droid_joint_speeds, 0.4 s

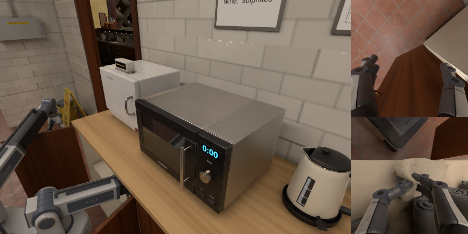R joints 57 84 42 23 -105 -103, 332 -432 534, 13 51 -85, 63 62 46, 0, tips 0 -3 142, 12 12 148, -12 14 146. L joints 0 108 246 0 -108 90, 683 170 758, 0 0 -100, 0 -100 0, 126, tips 0 75 145, 12 -74 147, -12 -74 147. Torso joints 284. Camera -491 -765 1520, 89 6 -46, 6 -100 -1

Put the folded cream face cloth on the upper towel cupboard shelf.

[0.33, -0.10, -0.038, 0.38, 0.13, -0.31, 1.00, 0.000, 0.000, 0.000, 0.000, 0.000, 0.000, 0.000, 0.000, 0.000, 0.00, 0.00, 0.000, 0.00, 0.00, 0.00, 0.00, 0.000, 0.000, 0.000, 0.000, 0.000, 0.000, 0.000, 0.000, 0.000, 0.000]
